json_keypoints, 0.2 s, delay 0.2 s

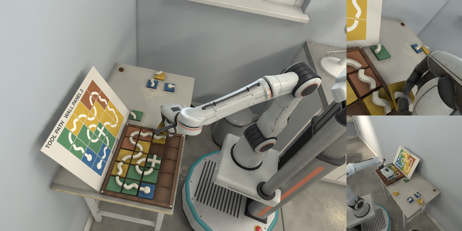R 475 140 60, 4 -7 -100, 62 -78 8, 0, tips 25 51 154, 26 80 156, 9 64 90, -14 60 80, -31 60 72. Base. Camera 312 756 930, 14 -62 -77, -93 -35 11
{"arm": {"points": [470.2, 148.4, 179.2, 468.7, 148.2, 58.8, 481.1, 132.5, 60.3], "thumb": [24.7, 50.9, 154.2], "index": [25.9, 79.7, 156.4], "middle": [9.3, 63.9, 89.5], "ring": [-14.4, 60.4, 79.8], "little": [-31.1, 59.7, 72.2]}, "base": [0.0, 0.0, 0.000]}

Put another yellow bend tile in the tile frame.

{"arm": {"points": [461.3, 238.5, 167.6, 458.8, 239.9, 47.2, 475.3, 228.1, 48.4], "thumb": [25.6, 57.1, 150.9], "index": [27.1, 73.7, 153.1], "middle": [9.3, 64.0, 89.6], "ring": [-14.7, 60.8, 79.7], "little": [-30.2, 59.0, 72.9]}, "base": [0.2, 0.1, 0.000]}
